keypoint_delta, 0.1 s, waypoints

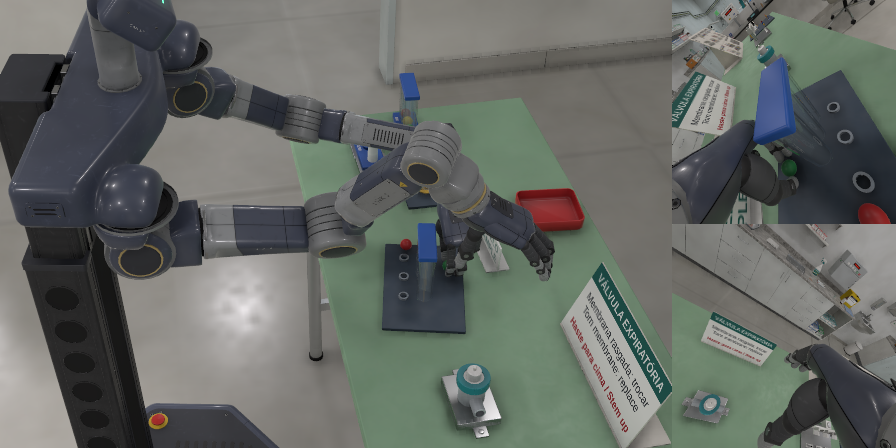R 235 978 1024, 0 100 0, 100 0 -2, 96, tips 15 -12 123, 21 106 124, 4 106 125, -13 107 122, -28 104 102. L 222 1356 1416, 0 100 0, -25 0 97, 28, tips 15 -25 125, 24 -69 125, 6 -68 125, -10 -40 66, -22 -40 60. Base. Camera 2204, 0 66 75, 100 0 0

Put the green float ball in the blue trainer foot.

R500500501500500499500500499 L502502500501499488495499512t500493500i500507500m500507500r500500499l500500500 B500500500
